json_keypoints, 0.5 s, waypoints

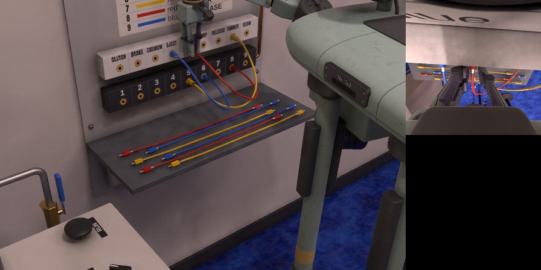R 772 173 1046, 3 1 -100, 32 -95 0, 19. Base. Camera -605 657 1637, 80 -30 -53, -35 -94 -1
{"arm": {"points": [768.7, 171.4, 1165.9, 766.3, 191.4, 1046.0, 778.6, 154.8, 1045.9]}, "base": [0.0, 0.0, 0.000]}

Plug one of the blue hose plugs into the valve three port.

{"arm": {"points": [767.0, 170.7, 1166.5, 762.8, 196.2, 1046.6, 778.8, 148.6, 1046.5]}, "base": [-0.2, -0.1, 0.000]}
